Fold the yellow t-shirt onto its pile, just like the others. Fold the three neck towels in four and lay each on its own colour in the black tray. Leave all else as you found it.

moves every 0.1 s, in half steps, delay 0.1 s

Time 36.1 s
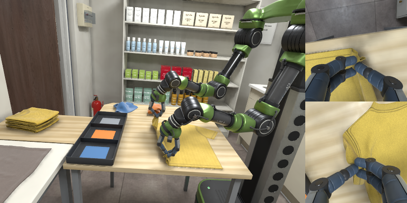C520 R515607496499600500599501484000t500495641i512506644m488506644e608573530 L526618418500600501403500524000t500506643i512493644m488494644e625581433

R553454503 L520482500
R556464503 L522484501
R557478501 L524488501
R557490501 L527492501
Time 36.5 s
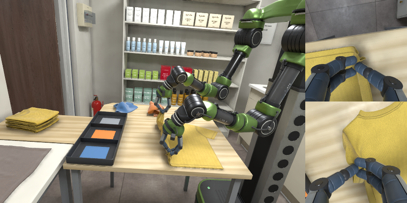C520 R523600496499600500599501484000t500496641i512506644m488506644e613575530 L529616418500600501403500524000t500506643i512493644m488494644e627581434

R556498503 L529494502
R554502502 L526494502
R553502500 L523494503
R540502501 L517494501
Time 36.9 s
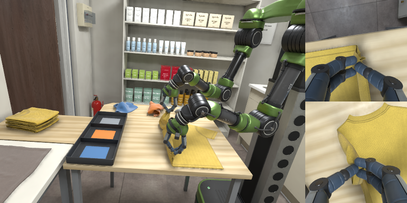C520 R531600496500600500599500484000t500496641i512506644m488506644e619578532 L533615418500600501403500524000t500506643i512493644m488494644e631582434

hold
Rt500515492
R504500501
hold
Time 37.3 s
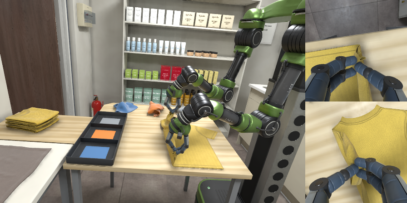C520 R536600496500600500599500484000t500496641i512506644m488506644e622579533 L535614418500600501403500524000t500506643i512493644m488494644e632583434

hold
hold
hold
hold
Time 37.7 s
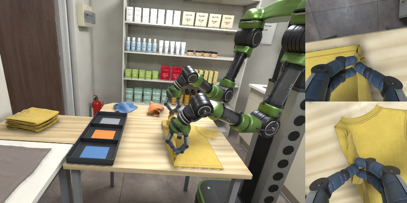C520 R536600496500600500599500484000t500496641i512506644m488506644e622579533 L534614418500600501403500524000t500506643i512493644m488494644e632583434

hold
hold
hold
hold
